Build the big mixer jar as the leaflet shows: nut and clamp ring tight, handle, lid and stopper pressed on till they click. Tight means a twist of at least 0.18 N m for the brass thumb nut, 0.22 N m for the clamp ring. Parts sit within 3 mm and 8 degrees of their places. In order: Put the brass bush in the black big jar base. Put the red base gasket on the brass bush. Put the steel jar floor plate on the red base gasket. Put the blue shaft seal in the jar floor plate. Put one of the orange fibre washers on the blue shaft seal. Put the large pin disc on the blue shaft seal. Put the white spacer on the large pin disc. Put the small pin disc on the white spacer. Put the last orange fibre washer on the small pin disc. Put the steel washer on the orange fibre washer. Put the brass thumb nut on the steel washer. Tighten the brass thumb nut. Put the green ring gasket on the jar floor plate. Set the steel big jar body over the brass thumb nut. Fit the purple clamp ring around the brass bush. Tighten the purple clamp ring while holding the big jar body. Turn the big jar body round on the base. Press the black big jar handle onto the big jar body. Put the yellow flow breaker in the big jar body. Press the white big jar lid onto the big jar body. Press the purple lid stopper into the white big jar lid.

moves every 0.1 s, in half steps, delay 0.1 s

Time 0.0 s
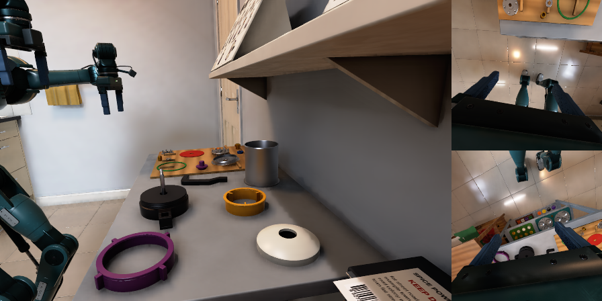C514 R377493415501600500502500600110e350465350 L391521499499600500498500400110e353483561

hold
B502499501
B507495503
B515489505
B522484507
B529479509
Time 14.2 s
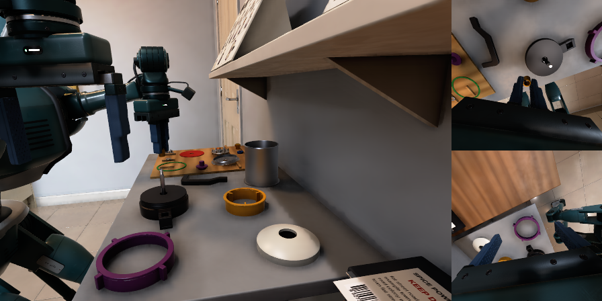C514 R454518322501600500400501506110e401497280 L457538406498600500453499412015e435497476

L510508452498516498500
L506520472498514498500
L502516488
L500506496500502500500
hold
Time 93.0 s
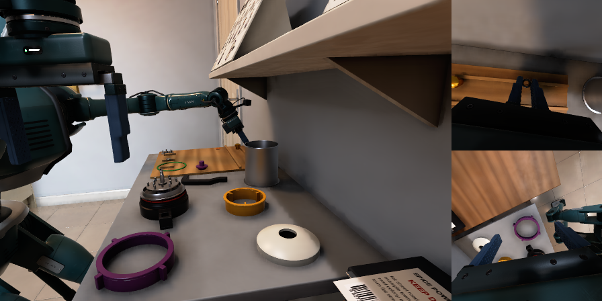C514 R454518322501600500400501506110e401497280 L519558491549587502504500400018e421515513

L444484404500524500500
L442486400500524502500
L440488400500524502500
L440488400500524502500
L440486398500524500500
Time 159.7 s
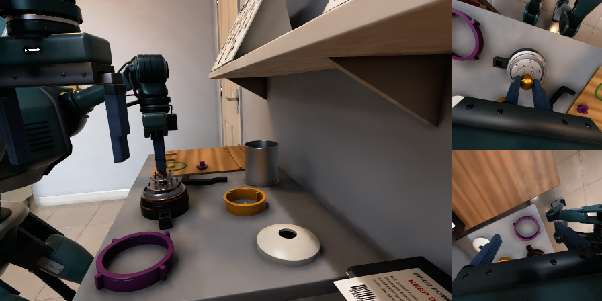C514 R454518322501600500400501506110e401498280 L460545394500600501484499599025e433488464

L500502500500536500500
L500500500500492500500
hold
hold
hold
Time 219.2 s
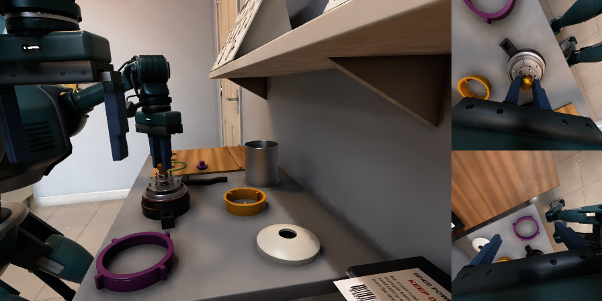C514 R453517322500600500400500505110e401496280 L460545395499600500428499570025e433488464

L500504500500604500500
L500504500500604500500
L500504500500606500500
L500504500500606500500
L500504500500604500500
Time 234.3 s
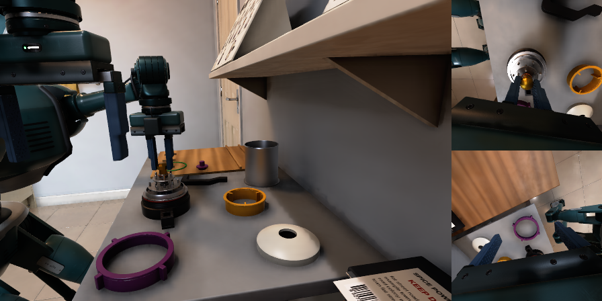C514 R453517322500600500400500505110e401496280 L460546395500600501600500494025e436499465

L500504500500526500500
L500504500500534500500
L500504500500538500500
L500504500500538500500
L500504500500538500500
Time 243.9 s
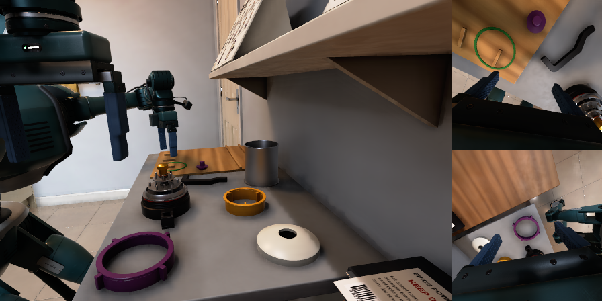C514 R453517322500600500400500505110e401496280 L451551451500600499549499413110e416509518

L486534582502484502500
L490538564502486500500
L494542540502488502500
L498540520502490502500
L500524508500494500500
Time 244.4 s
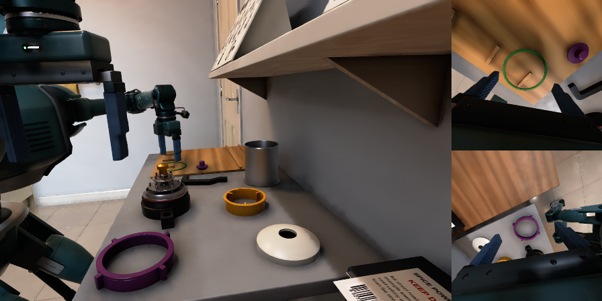C514 R453517322500600500400500505110e401496280 L447560470499600500559500420110e402514530

hold
hold
hold
hold
L502514500
L502526498502502500500
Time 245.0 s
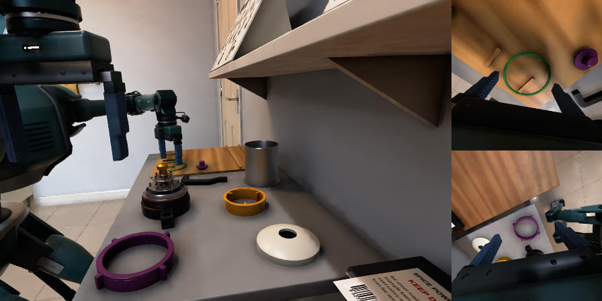C514 R453517322500600500400500505110e401496280 L447564472499600500562500422110e401515531

L502526498
L500518500
L500510500
hold
hold
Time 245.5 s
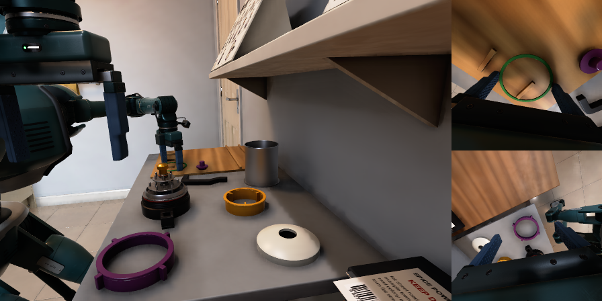C514 R453517322500600500400500505110e401496280 L447569472499600500562501421110e401517530

L500502500500500500460
L500502500500500500460
L500502500500500500460
L500502500500500500490
L500502500500498500490
L500502500500498500490
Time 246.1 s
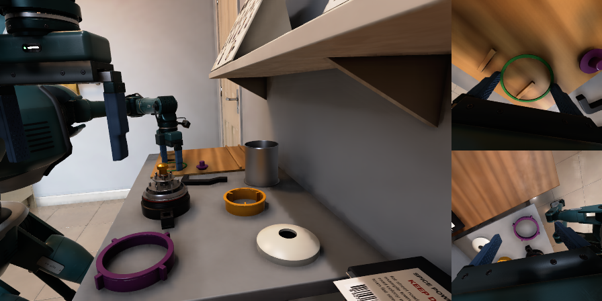C514 R453517322500600500400500505110e401496280 L447569472499600500562501421104e401518530

hold
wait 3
L500480496500502500500
L502456488500504500500
L506446464500506500500
L512450438500508500500
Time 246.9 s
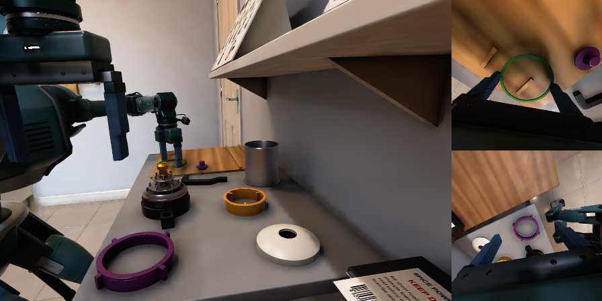C514 R453517322500600500400500505110e401496280 L447564471499600500561501421104e402516530

L516454416500508500500
L518456404500508500500e570472434
L518458398500508498500e568468424
L518458396500508498500e562468418
L518458396498508500500
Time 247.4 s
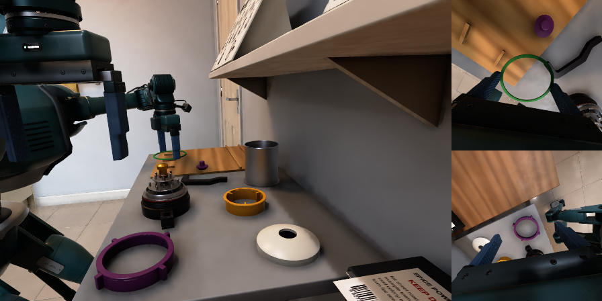C514 R453517322500600500400500505110e401496280 L452551448500600501555501416104e420509514

L518458398498508500500
L516462396500508500500
L516464394500508498500e530458402
L514470396498508498500e518450406
L512476400498508500500
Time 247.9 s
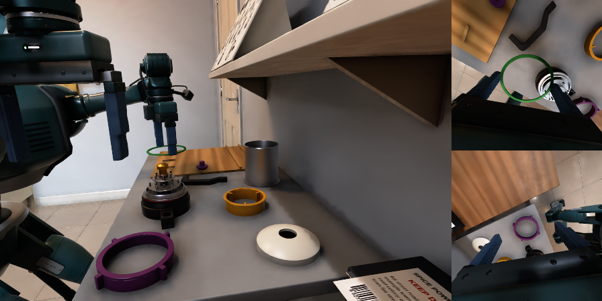C514 R453517322500600500400500505110e401496280 L457540418500600501548501412104e432499487

L512484410498508500500
L510496426500508498500
L508512450500506498500
L506524470500504500500
L502520488
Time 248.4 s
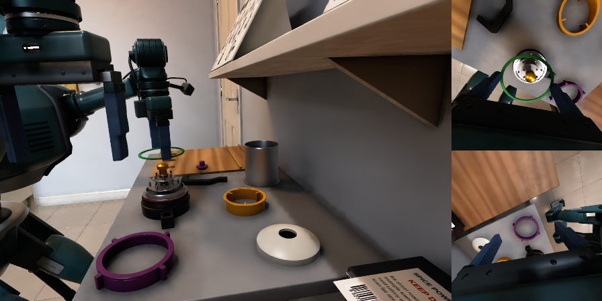C514 R453517322500600500400500505110e401496280 L460538396500600501542501409104e435495465

L500508496498502500500
hold
hold
hold
hold
hold
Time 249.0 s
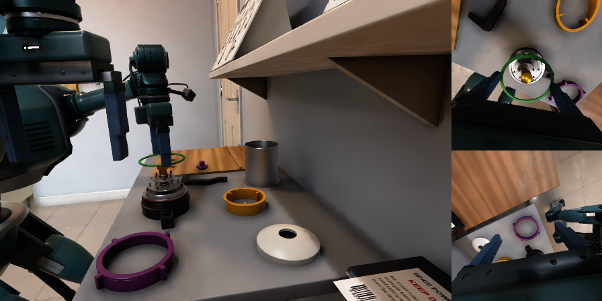C514 R453517322500600500400500505110e401496280 L460540394500600501541501409104e435496464

L500522500
L500546500
L500556500
L500554500
L500546500
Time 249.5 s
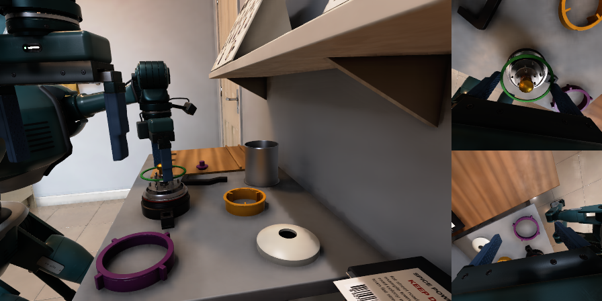C514 R453517322500600500400500505110e401496280 L460550394500600501541501409104e436500465

L500534500
L500518502
hold
L500500500
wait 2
L500504500
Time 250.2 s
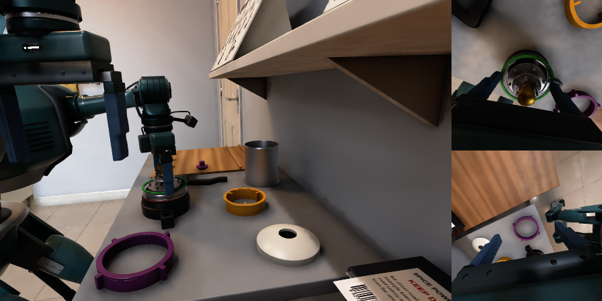C514 R453517322500600500400500505110e401496280 L460556395500600501541501409104e437504465

L500510500
L500512500
L500512500
L500512500
L500510500
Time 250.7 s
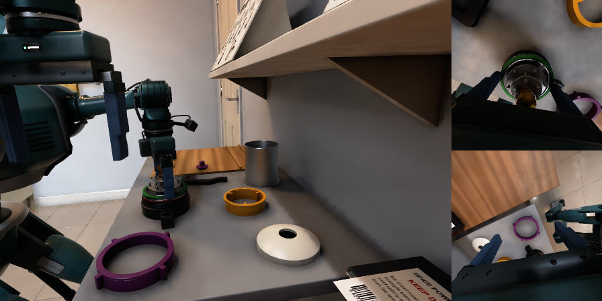C514 R453517322500600500400500505110e401496280 L460559394500600501541501409104e437506466

hold
L500502500
hold
hold
L500502500500500500514
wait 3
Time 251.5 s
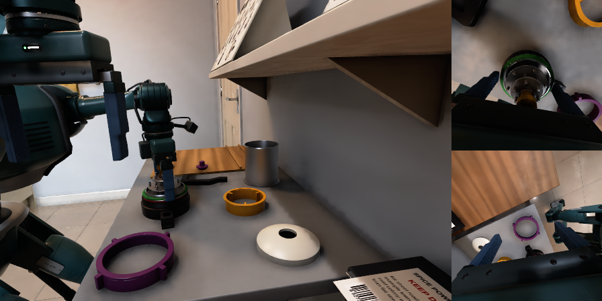C514 R453517322500600500400500505110e401496280 L460560394500600501541501409110e437506466

hold
hold
L500466500
L500434500
L498424500
L500428502498498500500
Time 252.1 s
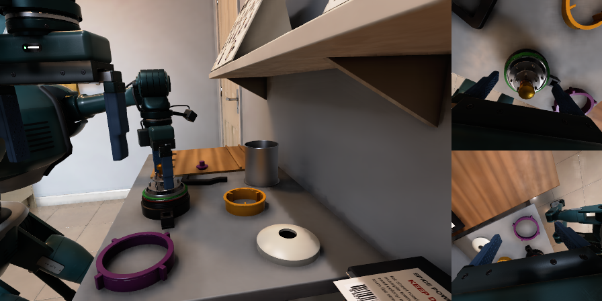C514 R453517322500600500400500505110e401496280 L460550395500600501541501409110e436503465

L506442506490486504500
L514460514478474508500
L530480534470466510500
L544496556464464510500
L554506572462462508500
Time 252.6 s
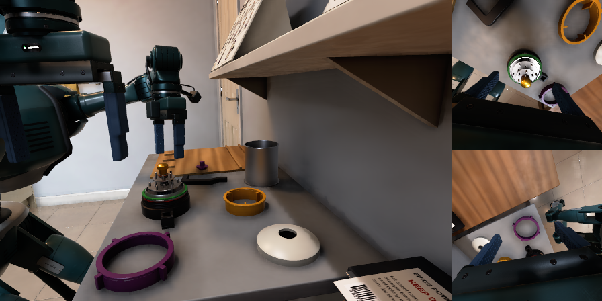C514 R453517322500600500400500505110e401496280 L465539400496598482559488420110e435500474

L558512584462462508500
L558518588460462506500
L558520592458460502500
L556516594456456502500
L558514594454456504500
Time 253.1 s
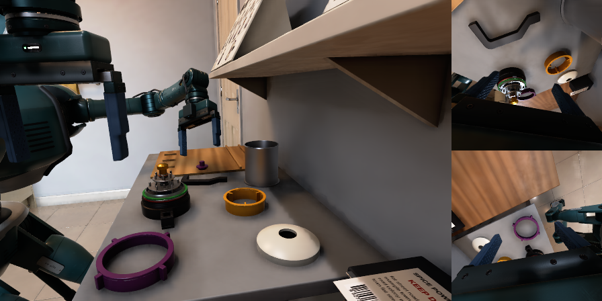C514 R453517322500600500400500505110e401496280 L480543424506583445584467458110e428515503

L566510590454456508500
L574504584456456514500
L586496568462458522500
L596492552466462530500
L592492526470466532500
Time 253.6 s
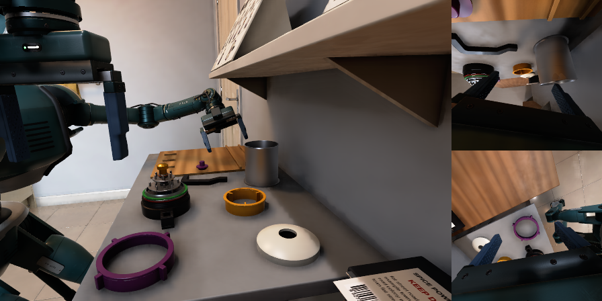C514 R453517322500600500400500505110e401496280 L501544446524558422596473510110e418527515

L582494504476466532500
L562502484480470524500
L542510472484476514500
L520508478490486508500
L506502490
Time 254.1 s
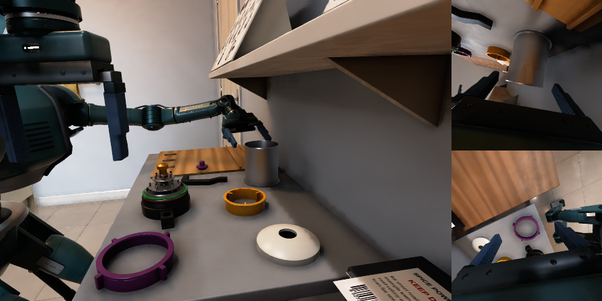C514 R453517322500600500400500505110e401496280 L519544445534548419592500539110e427528502

hold
hold
hold
hold
L506508484
L512518466500500498500
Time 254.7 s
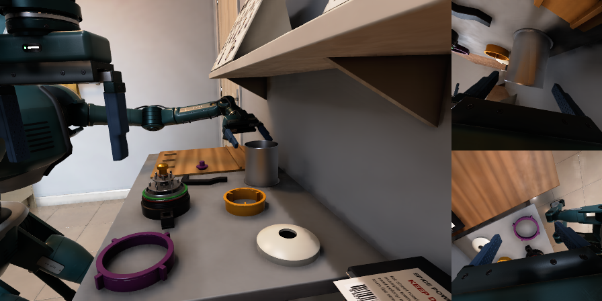C514 R453517322500600500400500505110e401496280 L519544445534548419592501539110e427528502

L514522458
L514522462
L514518470
L510514478
L506506488
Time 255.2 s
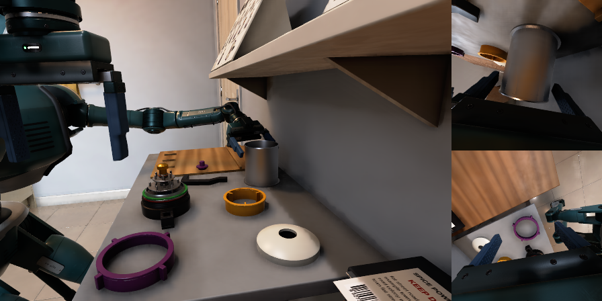C514 R453517322500600500400500505110e401496280 L523550435534547419592500539110e430530494

L502502496
hold
L500500500500500500460
L500500500500500500460
L500500500500500500460
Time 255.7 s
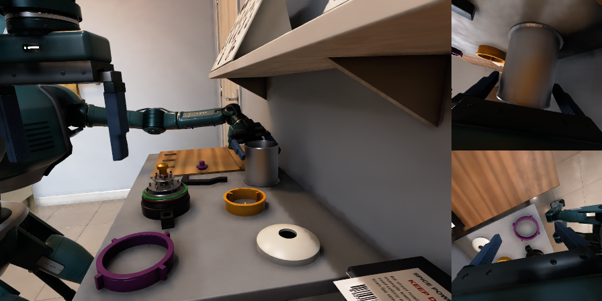C514 R453517322500600500400500505110e401496280 L524550433534547419592500539105e431530492

L500500500500500500460
L500500500500500500490
L500500500500500500490
L500500500500500500490
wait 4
L496480498500502498500
L488460494500504496500
L468460486498506494500e484490538
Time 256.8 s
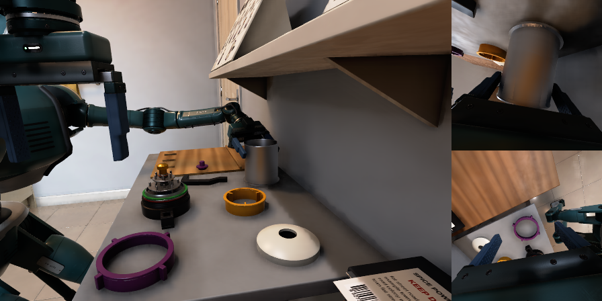C514 R454518322500600500400500505110e401496280 L523548433534547419592499538101e431529493

L444474478496508490500e472510556
L422482468496508484500
L408482460494506482500
L402472454494508484500
L404458452496512486500
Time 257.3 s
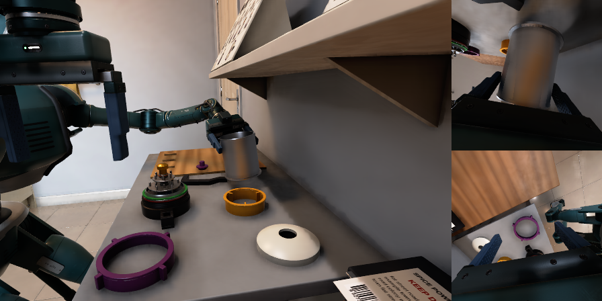C514 R453517322500600500400500505110e401496280 L504541425535540415594488533101e422532508

L414440450498516492500
L424424450500520498500
L430420446504524506500
L428428440506526510500
L424442436506526514500
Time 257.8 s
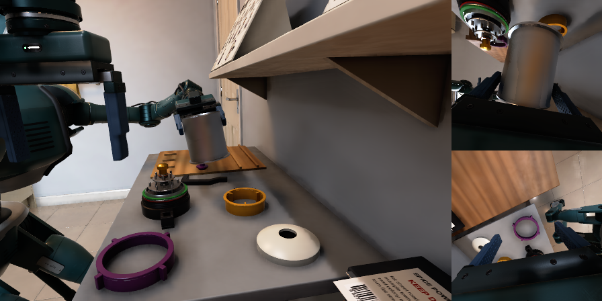C514 R453517322500600500400500505110e401496280 L481523411520540411598487516101e420526512

L420458436506524516500
L426476442506522514500e522468470
L438492452506522510500
L456512468504518508500
L474524482502514504500
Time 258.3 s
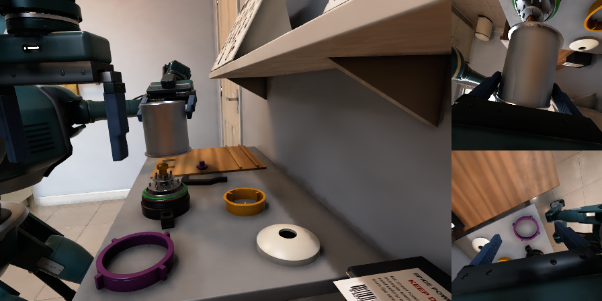C514 R453517322500600500400500505110e401497280 L462516395495547412600499494101e427517504

L488520492500508502500
hold
hold
hold
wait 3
L502524498
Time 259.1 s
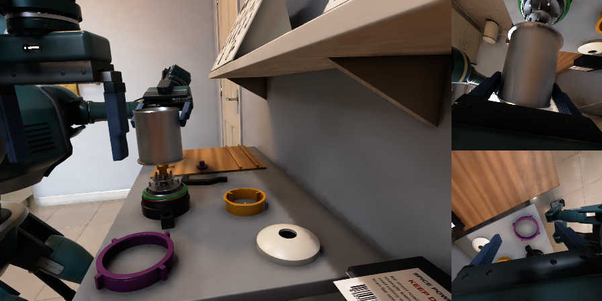C514 R453517322500600500400500505110e401497280 L460519394490547412599500489101e428519502

L502548498
L502558498
L500556498e494524502
L500548498
L500536500502500500500
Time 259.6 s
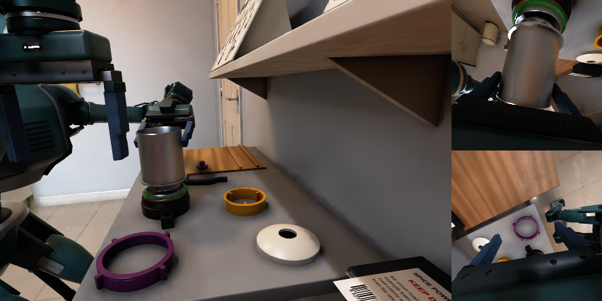C514 R454517322500600500400500505110e401496280 L460532393490547412599500489101e427525503

L500520502
L500504502
hold
L500500500
hold
L500504500
L500508500
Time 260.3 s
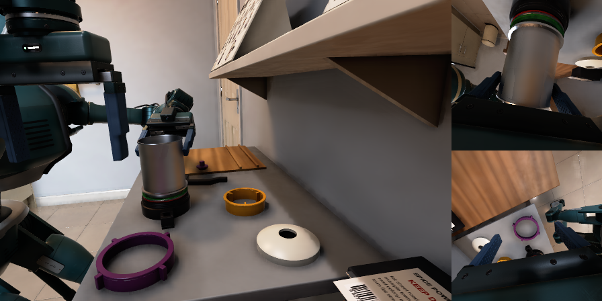C514 R453517322500600500400500505110e401496280 L460536393490548413599500489101e426527503

L500510500
L500510500
L498508500
L500504500
hold
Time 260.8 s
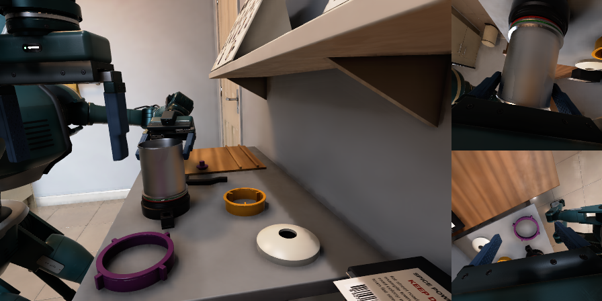C514 R453517322500600500400500505110e401496280 L460538393490547412599500489101e426529503

L500500500500500500500
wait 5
L500500500500500500514
hold
hold
hold
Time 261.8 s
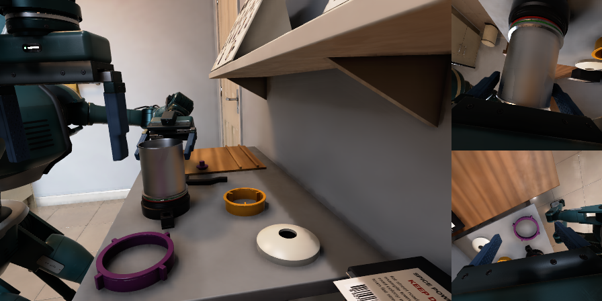C514 R453517322500600500400500505110e401496280 L460538393490547412599500489110e426529503

hold
hold
L500470500
L498442500502502498500
L494442506506512492500
L488452516508522486500
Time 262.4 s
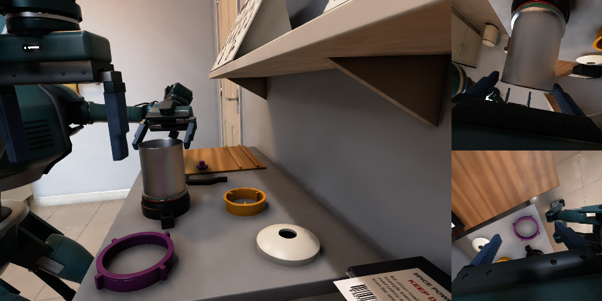C514 R453517322500600500400500505110e401496280 L460530393489549413599499487110e427525503

L474464538514532480500
L462476562518540474500
L450484584518544472500
L442490598518544470500
L438492604518544470500
